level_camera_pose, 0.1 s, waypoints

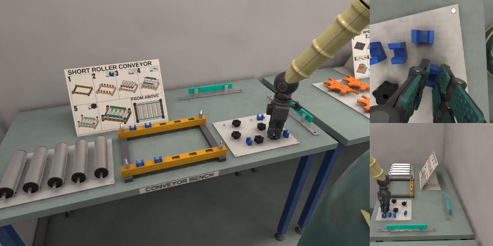R 369 628 839, 0 100 1, -22 0 -98, 15. Base. Camera 659, -1 56 83, 100 2 0
R592657460500600501478500402015 B500500500

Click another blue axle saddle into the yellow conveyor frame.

R592657460500600501478501402000
